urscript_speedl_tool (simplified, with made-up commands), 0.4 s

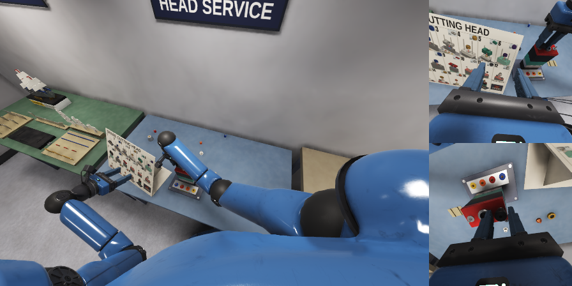R -204 706 377, 0 100 0, -92 0 40, 33. L -441 644 292, 39 57 72, 88 0 -48, 64. Base. Camera 1704, 0 80 60, 100 0 0

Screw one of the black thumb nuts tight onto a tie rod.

right: speedl(in_tool([0.000, 0.000, -0.001, -0.01, -0.01, -2.14]), a=5)
right: rq_move(165)
left: speedl(in_tool([0.000, 0.000, 0.000, 0.00, 0.00, 0.00]), a=5)
left: rq_move(82)
set_base([0.000, 0.000, 0.000])
